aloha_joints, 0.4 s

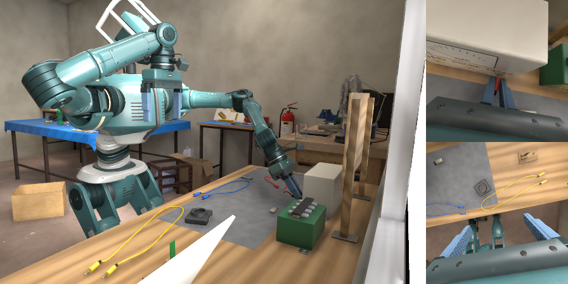R joints 101 50 -66 115 -69 115 -109, 362 -205 304, 0 0 -100, 0 -100 0, 110. L joints 92 20 -116 74 -116 48 70, 656 116 45, 57 -1 -82, -2 -100 0, 11. Torso joints 353. Base. Camera 904 -834 375, -51 84 -17, 85 52 2
[1.614, 0.352, -2.033, 1.285, -2.025, 0.840, 1.224, 0.10, 1.761, 0.866, -1.156, 2.000, -1.196, 2.013, -1.896, 1.00, 0.353, 0.000, 0.000, 0.000]

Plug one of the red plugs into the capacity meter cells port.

[1.608, 0.343, -2.031, 1.263, -2.019, 0.835, 1.211, 0.00, 1.761, 0.866, -1.157, 1.999, -1.197, 2.013, -1.897, 1.00, 0.353, 0.000, 0.000, 0.000]
